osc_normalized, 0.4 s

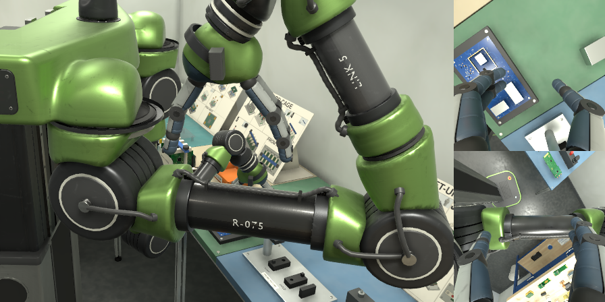R 234 -247 1433, 11 8 -99, 98 -19 9, 126, tips 0 -74 146, 12 74 147, -12 74 147. L 378 493 935, 8 29 -95, 97 -23 1, 76, tips 0 47 145, 12 -46 147, -12 -46 147. Base. Camera 193 -786 1661, 7 91 -40, 100 -5 6

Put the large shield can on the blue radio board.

[0.001, 0.002, 0.000, 0.000, 0.000, 0.000, -1.00, 0.000, 0.000, 0.000, 0.000, 0.000, 0.000, 0.000, 0.000, 0.000, 0.323, 0.070, -0.003, -0.001, 0.007, -0.458, -0.21, 0.000, 0.000, 0.000, 0.000, 0.000, 0.000, 0.000, 0.000, 0.000, 0.000, 0.000, 0.000]
